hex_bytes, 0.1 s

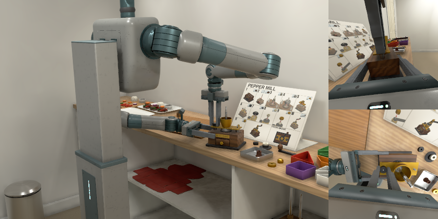R 235 498 1866, 0 100 0, 79 0 -61, 25. L 244 549 1862, 87 8 -48, -48 0 -87, 100. Base. Camera 607, -1 22 98, 100 3 0

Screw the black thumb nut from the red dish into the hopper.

800800800800800800EBD8008008008008008004C2800800800
